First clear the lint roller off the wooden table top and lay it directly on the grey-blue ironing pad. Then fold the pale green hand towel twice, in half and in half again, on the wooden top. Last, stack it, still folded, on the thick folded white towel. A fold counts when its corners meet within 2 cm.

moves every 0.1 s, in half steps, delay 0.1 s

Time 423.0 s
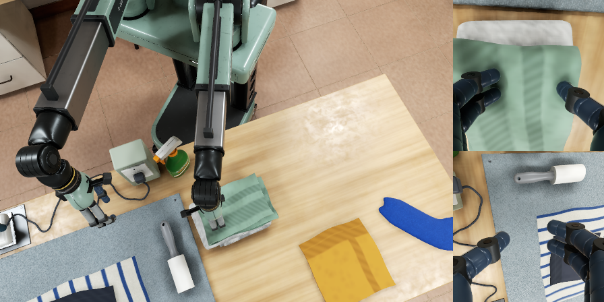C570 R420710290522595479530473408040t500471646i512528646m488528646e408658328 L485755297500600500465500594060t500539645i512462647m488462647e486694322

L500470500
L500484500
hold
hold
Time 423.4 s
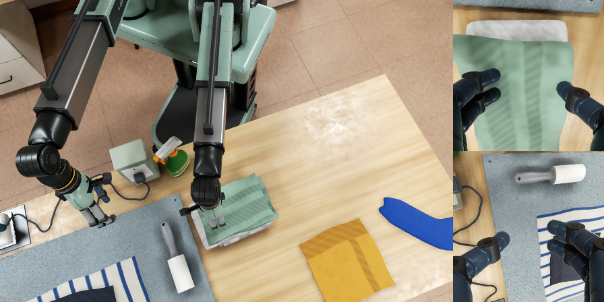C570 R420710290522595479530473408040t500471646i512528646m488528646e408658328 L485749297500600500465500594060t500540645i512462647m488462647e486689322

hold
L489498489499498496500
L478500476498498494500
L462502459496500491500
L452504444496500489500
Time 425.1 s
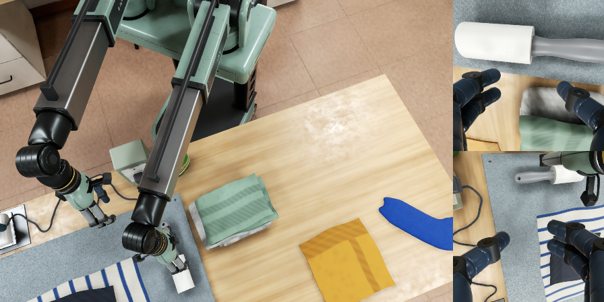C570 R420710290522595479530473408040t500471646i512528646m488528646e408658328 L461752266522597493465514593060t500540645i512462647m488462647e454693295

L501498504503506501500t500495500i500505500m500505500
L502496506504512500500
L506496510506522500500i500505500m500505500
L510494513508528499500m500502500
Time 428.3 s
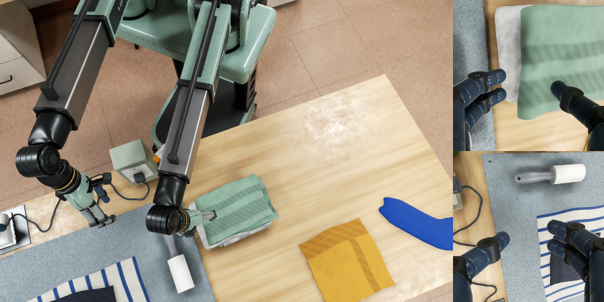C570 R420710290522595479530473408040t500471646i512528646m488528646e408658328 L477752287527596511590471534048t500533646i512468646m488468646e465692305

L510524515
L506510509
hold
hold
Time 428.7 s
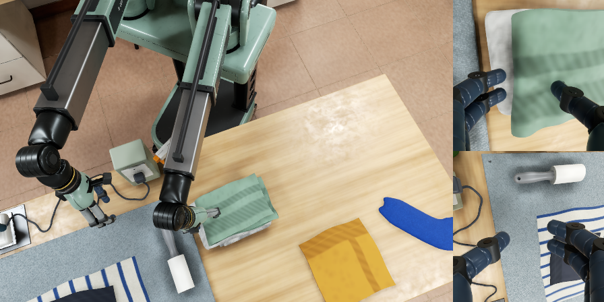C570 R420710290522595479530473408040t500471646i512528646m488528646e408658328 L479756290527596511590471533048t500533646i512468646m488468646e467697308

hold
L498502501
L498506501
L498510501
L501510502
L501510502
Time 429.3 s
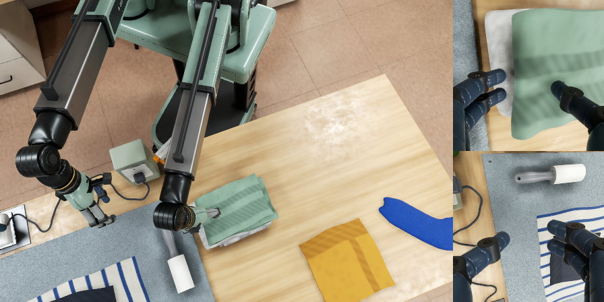C570 R420710290522595479530473408040t500471646i512528646m488528646e408658328 L479757290527596511590471533048t500533646i512468646m488468646e467698308

hold
L500504500
hold
Lm500500501
hold
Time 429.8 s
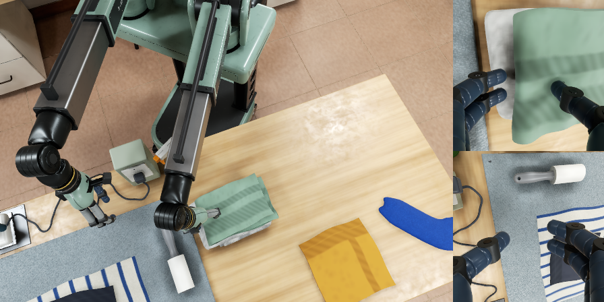C570 R420710290522595479529473408040t500471646i512528646m488528646e408658328 L479758290527596511590471533047t500533646i512469646m488469646e468699308

Lm500499501
hold
Li500498501
Lm500498501
hold
L501504502499500503500
L501506502498500505500i500498501m500498501
L503506501497500508500
L503506503497500508500i500497501m500497501
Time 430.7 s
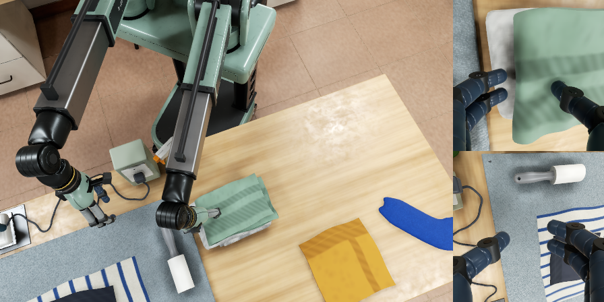C570 R420710290522595479530473408040t500471646i512528646m488528646e408658328 L479758290524597509590474534047t500533646i512469646m488469646e469698309

L503504501496500506500
Lm500496501
Li500496501
hold
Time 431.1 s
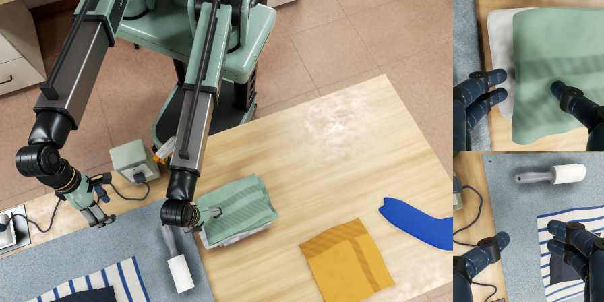C570 R420710290522595479529473408040t500471646i512528646m488528646e408658328 L479758290521598507591478534047t500533646i512469647m488469647e471698310

hold
L500504500501500502500
L501506502500500506500m500496501
L501506502499500509500
L501506502497500510500t500501500
L501504502497500508500i500496501
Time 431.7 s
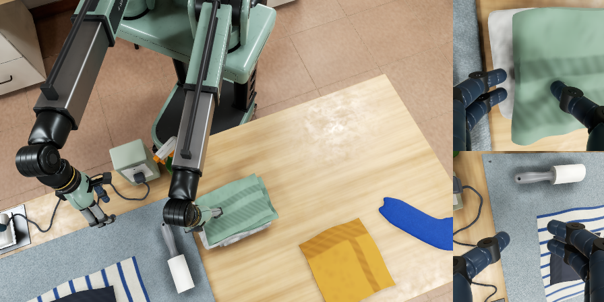C570 R420710290522595479530473408040t500471646i512528646m488528646e408658328 L480759290518598507592481534047t500533645i512469647m488469647e473698310

Li500496500m500495500
L500504500i500496500
Lm500499500
Li500501500m500502500
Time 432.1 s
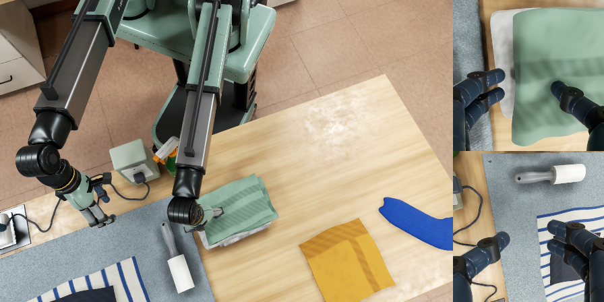C570 R420710290522595479529473408040t500471646i512528646m488528646e408658328 L480759290515599506593484534050t500533645i512466647m488465647e474698311

Lm500503500
Li500503499
hold
Li500501500
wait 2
L503502503t500495500i500504500m500505499
L505502502501500497500t500494499i500505499
L508504503m500505499
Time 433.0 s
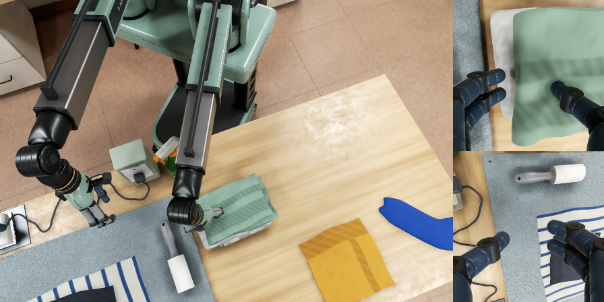C570 R420710290522595479530473408040t500471646i512528646m488528646e408658328 L480759290515599506593484534048t500532645i512467647m488468647e474698311

L508504503502500495500t500495499m500506499
L510504505502500495500m500506499
L510504505503500492500
L510504505
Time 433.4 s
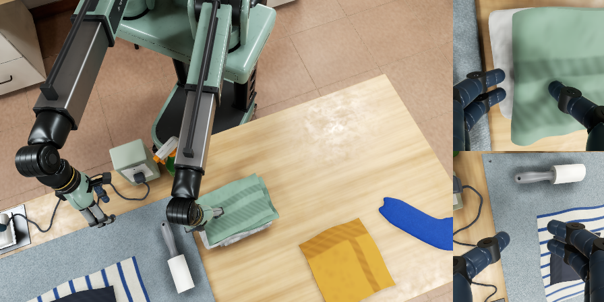C570 R420710290522595479529473408040t500471646i512528646m488528646e408658328 L480759290517598506592482534045t500530645i512469646m488467647e474698311

L510506505502498495500t500497500i500503500
L513506506
L513504506m500509499
L513504506502500499500t500497500i500501500
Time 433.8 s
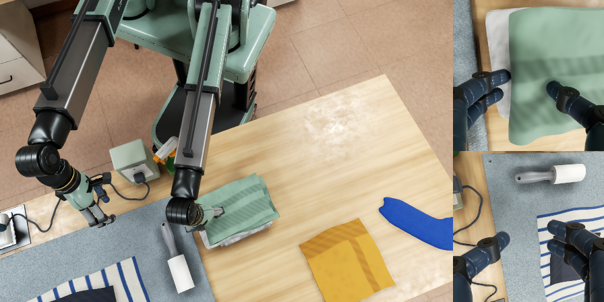C570 R420710290522595479529473408040t500471646i512528646m488528646e408658328 L481759291519598507592480535042t500528645i512473646m488465646e474698311

L513504506500500500500i500501500m500510500
hold
Li500501500m500511499
L505504502i500501500
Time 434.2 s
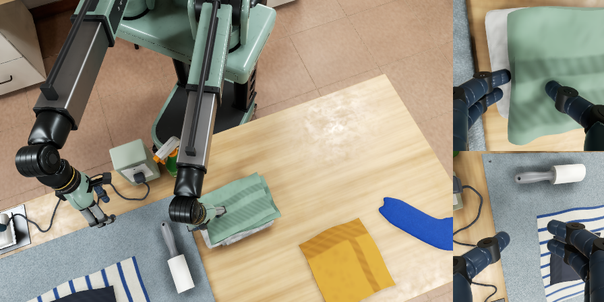C570 R420710290522595479529473408040t500471646i512528646m488528646e408658328 L482758291518598506592481534041t500527645i512474646m488464647e475698312

hold
Lt500497499i500502500m500510499
Lt500496499i500504499m500506499
Lt500495499i500505499m500505499
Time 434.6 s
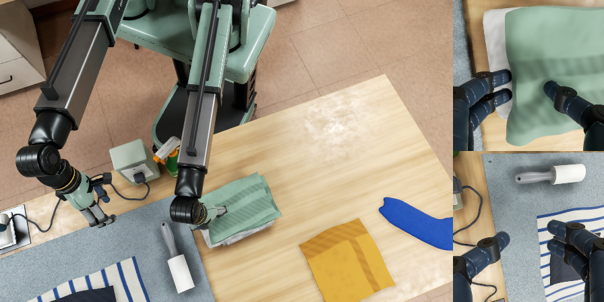C570 R420710290522595479530473408040t500471646i512528646m488528646e408658328 L483759291518598507592480535033t500525644i512475646m488475646e475698312

Lt500494499i500505499m500505499
Lt500493499i500504500m500504500
Lt500492499i500504500m500504500
Lt500492498i500505499m500505499
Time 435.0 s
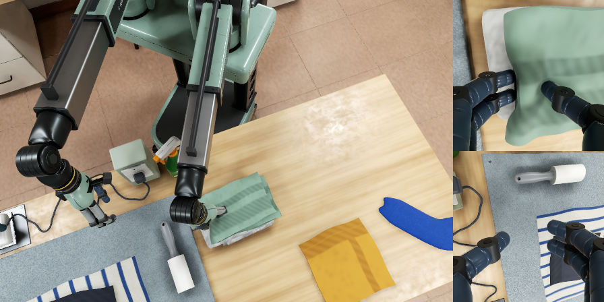C570 R420710290522595479530473408040t500471646i512528646m488528646e408658328 L483759291519598507592480535025t500522644i512480645m488480645e475698312

Lt500491498i500506499m500506499
Lt500490497i500507499m500507499
Lt500489497i500506499
Lt500489496i500506498m500508498
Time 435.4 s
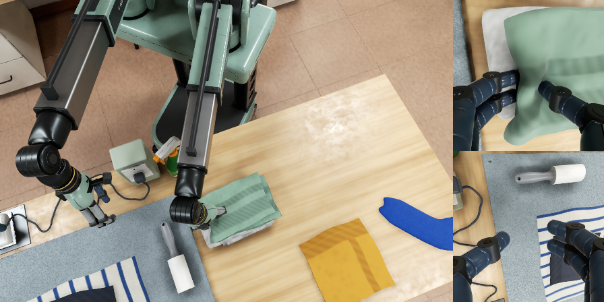C570 R420710290522595479530473408040t500471646i512528646m488528646e408658328 L483759291519598507592480535018t500519644i512484645m488483645e475698312

Lt500488496i500507498m500509497
Lt500487496i500508498m500510497
Lt500487496i500508498m500509497
Lt500486495i500508497m500509497
Lt500485494i500509497m500510497
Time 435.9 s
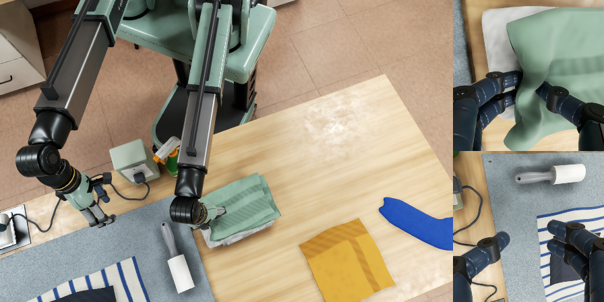C570 R420710290522595479530473408040t500471646i512528646m488528646e408658328 L483759291519598507592480535012t500516644i512487645m488486645e475698312

Lt500485494i500510497
Lt500484494i500510497m500511496
Lt500483493i500510496m500512495
Lt500482492i500511496m500513495
Lt500481491i500512495
L494500500t500481491m500514494
L491496499t500480490i500512495m500515494
L486494497t500479490i500513495
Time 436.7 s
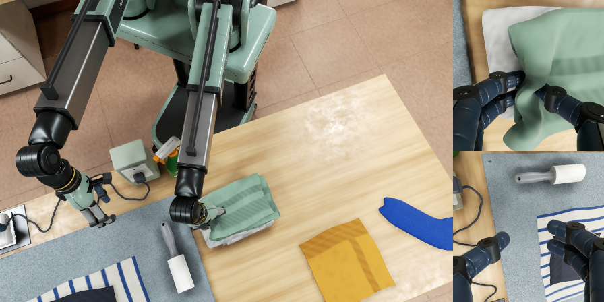C570 R420710290522595479530473408040t500471646i512528646m488528646e408658328 L483758291519598507592480535008t500514644i512489644m488488645e475698312

L483494496i500513494m500516493
L483494494t500478489i500514494m500516493
L483494494i500515494m500517493
L483494496t500477488i500515493m500518492
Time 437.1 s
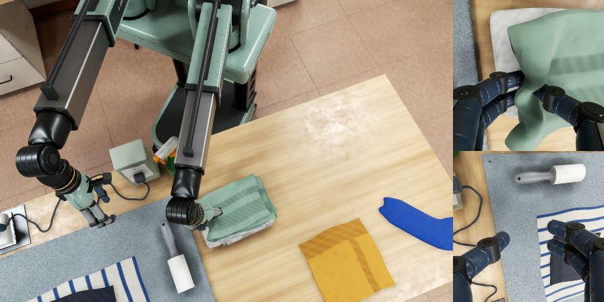C570 R420710290522595479530473408040t500471646i512528646m488528646e408658328 L481758290519598507592480535006t500512643i512490644m488488645e474697311

L486496497i500516493
L488498498t500476487i500516492m500519492
L493498498
L496498500
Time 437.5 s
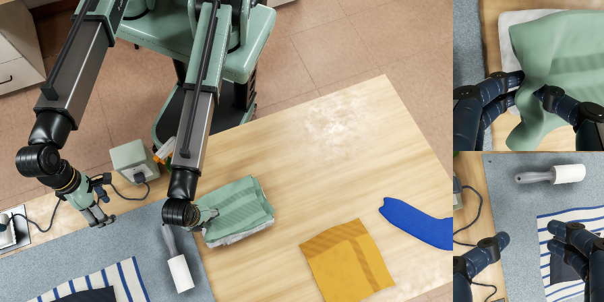C570 R420710290522595479530473408040t500471646i512528646m488528646e408658328 L479757290519598507592480535005t500512643i512490644m488488645e472697310

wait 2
L496500500t500478488i500515493m500517492
L493502498t500489495i500506498m500508497
L490504497t500503500i500495501m500496500
L490504497t500510502i500489502m500491502
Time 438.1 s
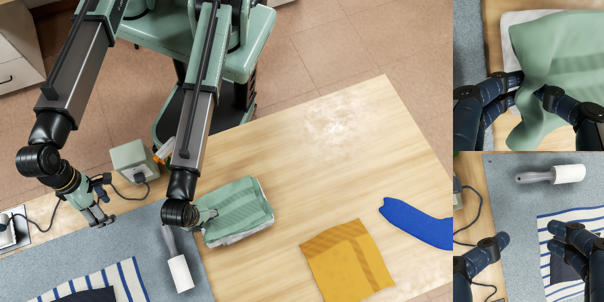C570 R420710290522595479530473408040t500471646i512528646m488528646e408658328 L478757289519598507592480535006t500512643i512490644m488488645e471697310

L490504497t500513502i500486502m500488502
L493502498t500512502i500488501m500489501
L493500498t500513501i500491500m500492500
L493498498t500512501i500495500m500495500
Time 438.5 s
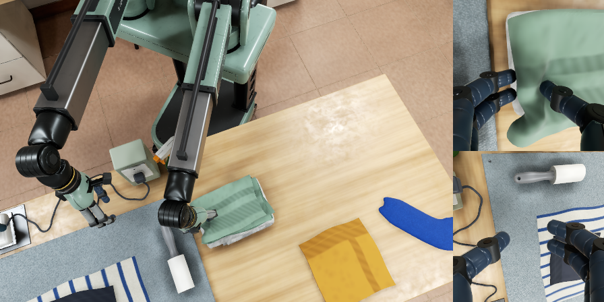C570 R420710290522595479529473408040t500471646i512528646m488528646e408658328 L477758289519598507592480535028t500522645i512478647m488478647e470697309

L493496498t500513500i500496500m500496500
L493492498t500513500i500494500m500494500
L493482498i500495500
L495470498
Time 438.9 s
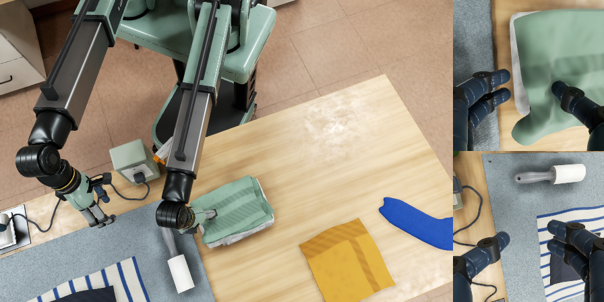C570 R420710290522595479530473408040t500471646i512528646m488528646e408658328 L475758288519598507592480535047t500536645i512472646m488472647e469697309

L497456499t500498500
L502448499t500494500
L508440499t500493500
L515434500t500495500
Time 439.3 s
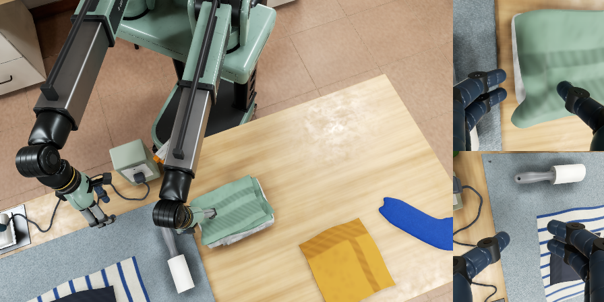C570 R420710290522595479530473408040t500471646i512528646m488528646e408658328 L475752288519598507592480535053t500539645i512468646m488468647e468692309

L515438500t500497500
L513450501
L507470502
hold
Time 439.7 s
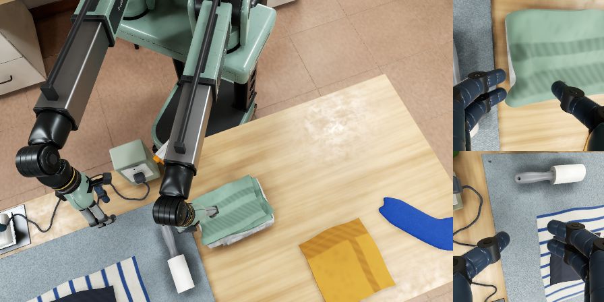C570 R420710290522595479530473408040t500471646i512528646m488528646e408658328 L477742288518598507592480535048t500534645i512468646m488468647e470684308

hold
L500498500
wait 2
L515500505498500505500
L533502508496500512500
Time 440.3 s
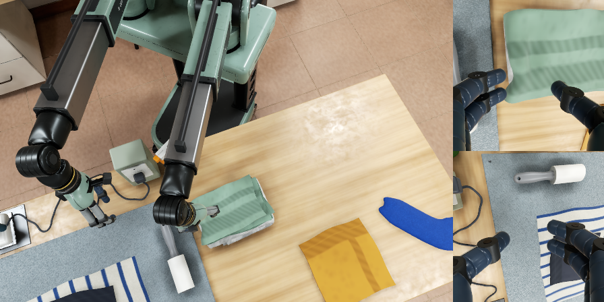C570 R420710290522595479530473408040t500471646i512528646m488528646e408658328 L478740288519598507592480535048t500533645i512468646m488468647e471682308

L561504513492500523500
L581504515490500530500
L598506519486500536500
L605508521484500536500
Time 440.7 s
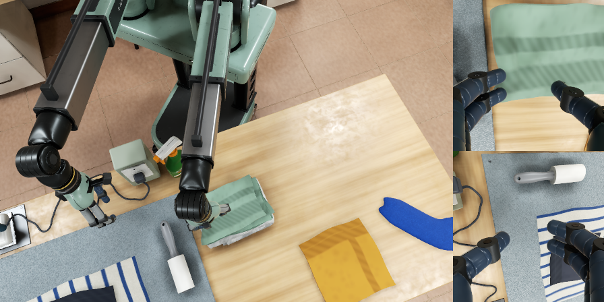C570 R420710290522595479530473408040t500471646i512528646m488528646e408658328 L486741289508600503593491535048t500533645i512468646m488468647e483682312

L610510523485500538500
L612510522485500538500
L611510521485500538500
L609510521485500538500
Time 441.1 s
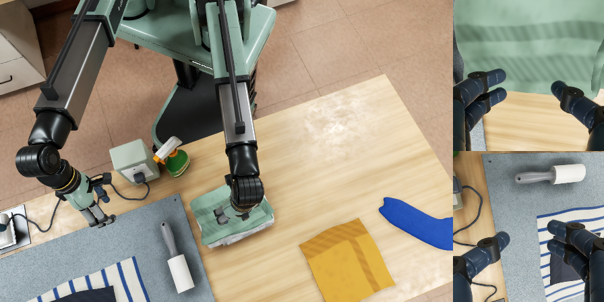C570 R420710290522595479529473408040t500471646i512528646m488528646e408658328 L504743293485599495593516535048t500533645i512468646m488468647e509685321

L595512518486500536500
L579518516488500530500
L554528511491500521500
L533540508
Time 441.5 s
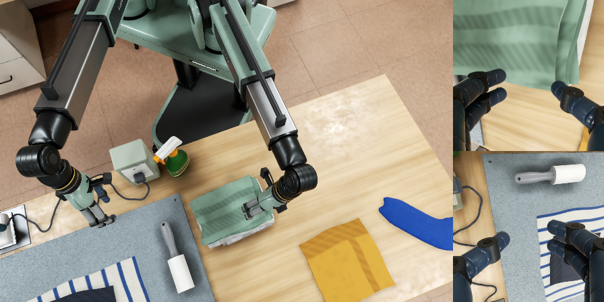C570 R421710290522595479530473408040t500471646i512528646m488528646e408658328 L521745295464593487587538532048t500533645i512468646m488468647e533690327

L517544504
L505542502
L501528502
hold
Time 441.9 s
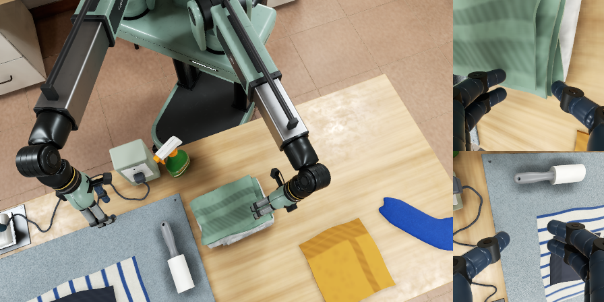C570 R421710290522595479530473408040t500471646i512528646m488528646e408658328 L525753296460590485585543531048t500533645i512468646m488468647e539697328

L498502501
hold
hold
L496502501
L494508502
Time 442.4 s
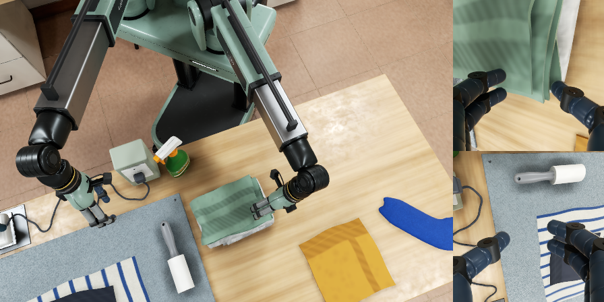C570 R420710290522595479530473408040t500471646i512528646m488528646e408658328 L525755296460591485585542531048t500533645i512468646m488468647e539698328

L494510502
L496510500
hold
hold
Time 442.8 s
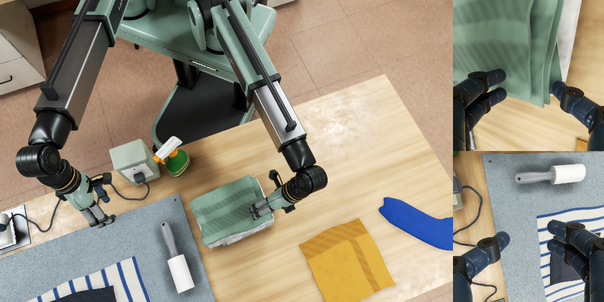C570 R420710290522595479530473408040t500471646i512528646m488528646e408658328 L524756296460591485585542532048t500533645i512468646m488468647e538700329

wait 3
L501500502
hold
L502500499
L502500495
L504500494
